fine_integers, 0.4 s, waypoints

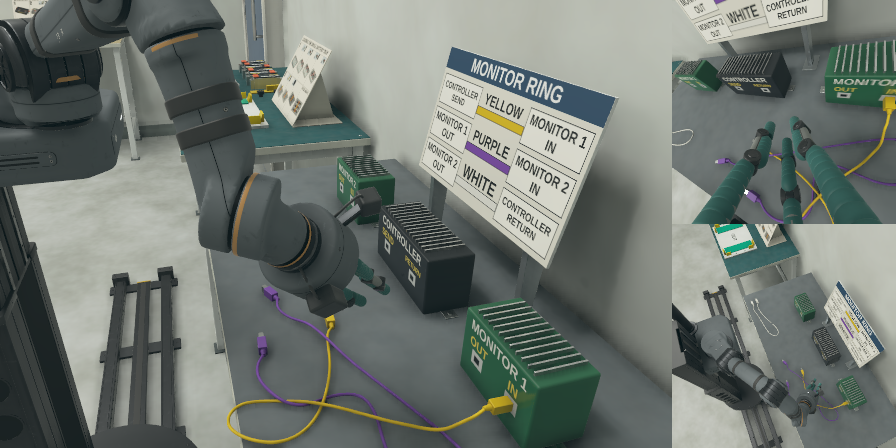R 484 -353 151, 59 45 -67, 73 -66 20, 28. Base. Camera 267 -932 560, 25 86 -45, 96 -28 0
48405,-35328,15060,-24541,-12230,-11998,2786,0,0,0

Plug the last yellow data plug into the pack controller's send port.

44883,-29435,15736,-20719,-11496,-8297,2786,-1,2,0
